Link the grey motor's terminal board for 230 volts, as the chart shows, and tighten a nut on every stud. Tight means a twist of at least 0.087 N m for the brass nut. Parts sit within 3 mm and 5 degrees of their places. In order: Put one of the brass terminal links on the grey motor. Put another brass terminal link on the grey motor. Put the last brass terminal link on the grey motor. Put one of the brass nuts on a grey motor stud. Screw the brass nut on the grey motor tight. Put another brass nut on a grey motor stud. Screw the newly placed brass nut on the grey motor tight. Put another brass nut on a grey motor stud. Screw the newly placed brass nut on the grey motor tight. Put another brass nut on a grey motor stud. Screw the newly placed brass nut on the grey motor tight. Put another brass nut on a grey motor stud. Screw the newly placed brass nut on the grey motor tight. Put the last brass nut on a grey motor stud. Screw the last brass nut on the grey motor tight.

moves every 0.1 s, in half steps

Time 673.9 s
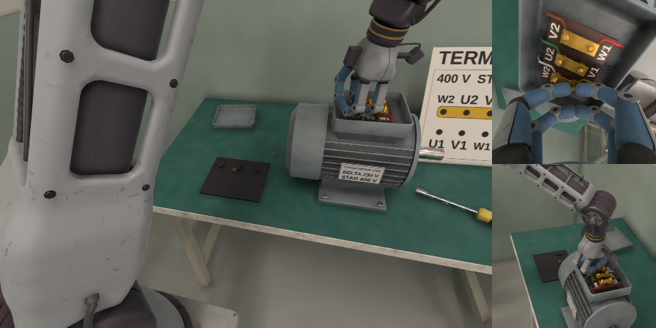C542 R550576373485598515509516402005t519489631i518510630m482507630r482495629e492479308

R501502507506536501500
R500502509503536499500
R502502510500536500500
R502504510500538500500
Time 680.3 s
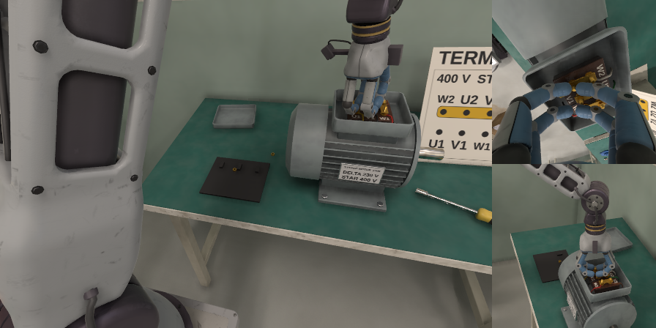C542 R558576371518598499561490579005t519490632i518511632m482509631r482491631e485477309

Ri500499499m500495500r500505500
Rt500501499i500497498m500499499r500502499
Rt500504497i500494496m500497497r500503497
Ri500493496m500496496r500504496
Rt500504498i500493497
Rm500496498
R500500500500502500500
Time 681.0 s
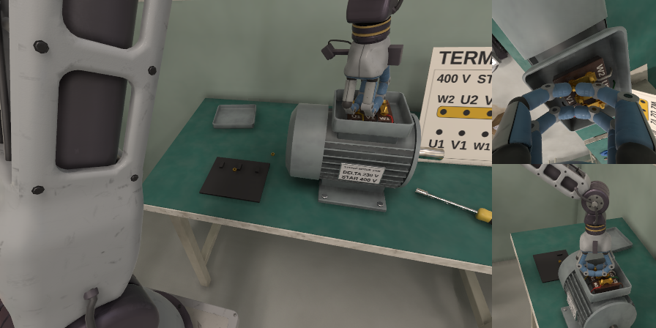C542 R558576371518598499561490579005t519490630i518510631m482506629r482494629e486477309

R499500497500510500500
R499500497500518500500
R497502496503528499500
R497502496505534496500
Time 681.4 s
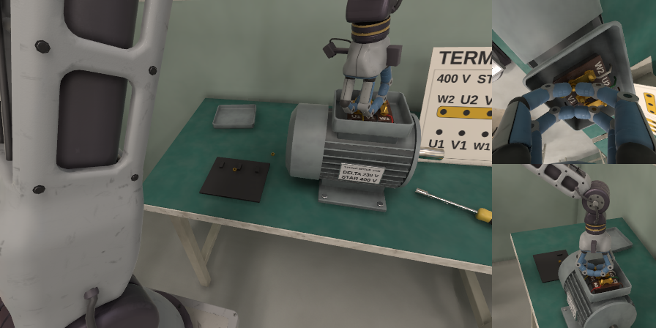C542 R558576370518598498571489570004t519490631i518510631m482506629r482494629e485477310

R496502495503536495500
R497502496503536495500
R496502498504538493500
R496502498504538493500
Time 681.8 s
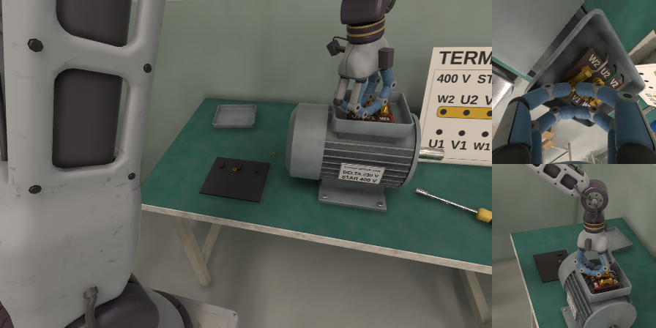C542 R557576369521598495586484548004t519489630i518510631m482506629r482494629e484477310

R496502498503536495500
R496504498502536496500
R496504500501538498500
R496504500498538499500
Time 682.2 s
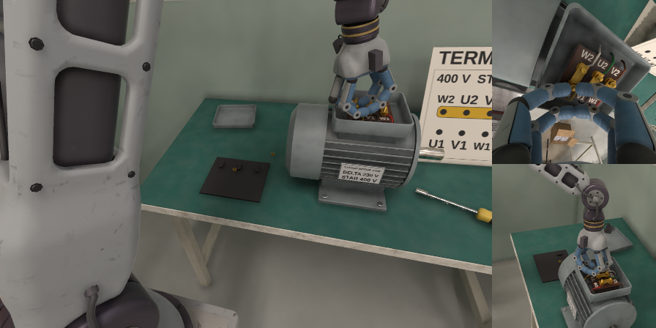C542 R556576369522597491596481523004t519489630i518510631m482506629r482494629e484477311

R496504500498538499500
R496504500500538500500
R496504500500538500500
R496502500499538502500
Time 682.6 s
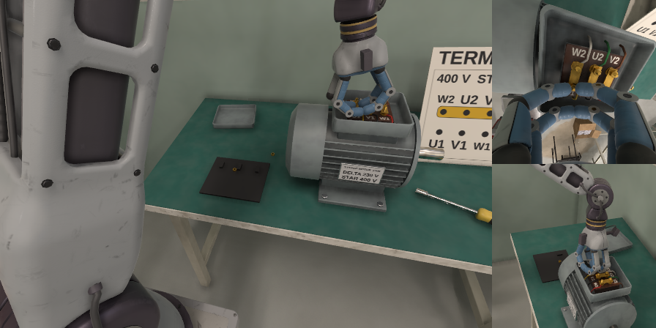C542 R554576369519597485598481495005t519489630i518510631m482506629r482494629e485479313

R496504500499538502500
R496504500500538500500
R496504503498538499500
R496504503498538499500
